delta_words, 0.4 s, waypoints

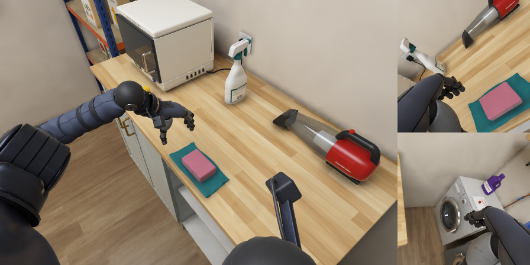R 144 399 39, 0 100 0, 99 0 -15, 96, tips 15 -12 123, 21 106 124, 4 106 125, -13 107 122, -28 104 102. L -96 583 550, 0 100 1, -80 0 -60, 82, tips 15 2 124, 21 -95 125, 4 -96 125, -12 -96 122, -28 -96 106. Camera 1651, -4 73 69, 100 5 0

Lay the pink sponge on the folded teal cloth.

done
